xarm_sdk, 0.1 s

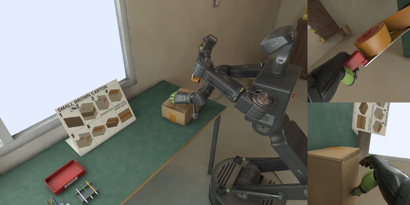R 504 124 118, 43 -66 -61, 86 50 7, 88, tips 8 -4 124, 17 99 125, 4 98 125, -12 99 121, -27 95 107. L 570 -215 334, 93 -26 -26, 37 74 57, 0, tips 3 -53 108, 19 -33 76, 6 -35 76, -9 -28 73, -19 -29 72. Base. Camera -88 1114 942, 51 -63 -58, -80 -60 -6
right.set_servo_cartesian([504.2, 124.1, 117.9, 173.8, 51.8, 115.3])
right.set_gripper_position(779)
right.move_thumb(7.6, -4.2, 123.7)
right.move_index(17.4, 99.2, 124.9)
right.move_middle(4.0, 98.3, 125.4)
right.move_ring(-12.3, 99.4, 121.2)
right.move_little(-27.1, 95.2, 106.8)
left.set_servo_cartesian([570.1, -215.3, 334.1, 114.9, 51.2, 94.3])
left.set_gripper_position(0)
left.move_thumb(2.8, -52.6, 107.6)
left.move_index(19.3, -33.4, 76.4)
left.move_middle(6.0, -34.9, 75.6)
left.move_ring(-8.6, -27.5, 72.9)
left.move_little(-19.0, -28.8, 71.8)
base.move(0.0, 0.0, 0.0)

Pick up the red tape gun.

right.set_servo_cartesian([505.6, 122.5, 106.4, 174.6, 51.7, 116.4])
right.set_gripper_position(780)
right.move_thumb(17.1, -4.9, 124.9)
right.move_index(20.8, 98.6, 126.0)
right.move_middle(3.9, 98.5, 125.4)
right.move_ring(-12.4, 99.3, 122.0)
right.move_little(-28.0, 98.6, 104.9)
left.set_servo_cartesian([571.7, -205.9, 292.1, 115.8, 50.9, 95.0])
left.move_thumb(10.1, -69.9, 97.1)
left.move_index(19.1, -33.4, 73.2)
left.move_middle(5.8, -32.5, 70.2)
left.move_ring(-8.9, -27.7, 67.8)
left.move_little(-16.4, -28.9, 67.5)
base.move(0.0, 0.2, 0.0)
